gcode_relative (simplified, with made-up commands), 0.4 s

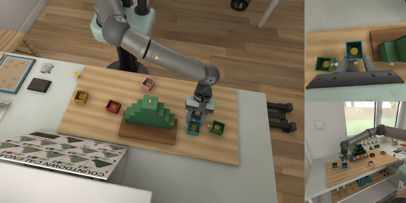R 535 505 62, 47 -1 -88, -1 -100 0, 47. Base. Camera 855 366 819, -45 -7 -89, -18 98 2

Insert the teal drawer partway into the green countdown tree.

G91 G1 X-54.9 Y-44.9 Z49.7 A0.2 B-1.9 C-2.3 S44.1
